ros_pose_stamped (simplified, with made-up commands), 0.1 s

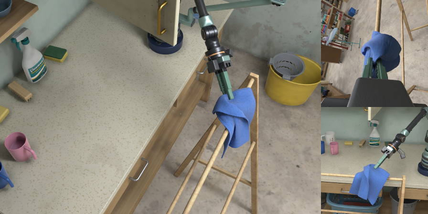R 401 447 282, 56 63 -54, 0 -65 -76, 8. Camera 1220 590 1290, -53 -26 -80, -47 88 2
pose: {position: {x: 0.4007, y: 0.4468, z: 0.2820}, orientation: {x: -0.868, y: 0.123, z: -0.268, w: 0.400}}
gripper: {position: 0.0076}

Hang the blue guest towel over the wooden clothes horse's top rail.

pose: {position: {x: 0.4007, y: 0.4387, z: 0.2577}, orientation: {x: -0.831, y: 0.154, z: -0.280, w: 0.455}}
gripper: {position: 0.0049}
